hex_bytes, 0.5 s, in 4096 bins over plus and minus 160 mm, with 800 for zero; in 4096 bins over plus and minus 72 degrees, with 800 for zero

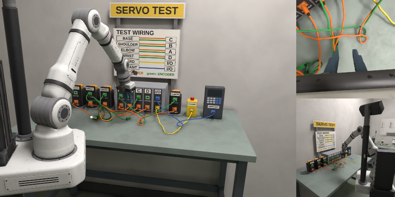R -106 414 1417, 16 96 21, 79 0 -61, 31. Base. Camera 557, 1 27 96, 100 -2 0

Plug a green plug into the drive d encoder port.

65782EAC782D8FA78DC2D800800800
